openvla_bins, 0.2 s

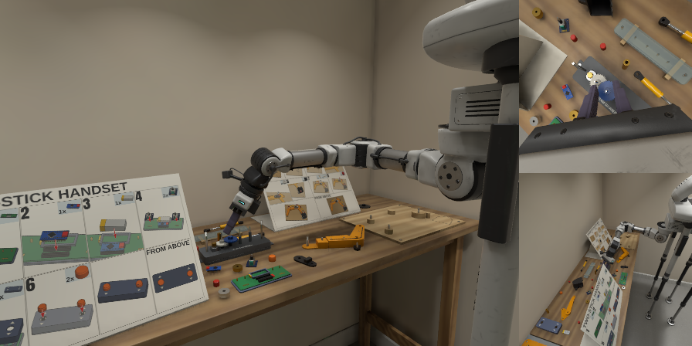R -88 160 854, -47 85 23, 17 -17 97, 27. Base. Camera 379, -3 -99 -17

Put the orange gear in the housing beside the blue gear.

134 107 129 128 131 129 62 128 128 128
